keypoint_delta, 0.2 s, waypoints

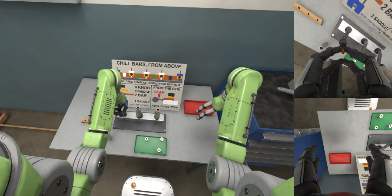R 325 590 307, 0 100 0, -100 0 9, 126, tips 18 -74 147, 18 74 147, -18 74 147, -18 -74 147. L -151 653 371, 0 100 0, 90 0 44, 7, tips 19 11 145, 18 -12 145, -18 -5 146, -18 5 146. Base. Head 5 55. Camera 1632, 0 82 57, 100 0 0

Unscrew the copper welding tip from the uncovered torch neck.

R500500500 L506500504491500503509500497t500475486i500537476m500540470r500460470 B500500500 E501500
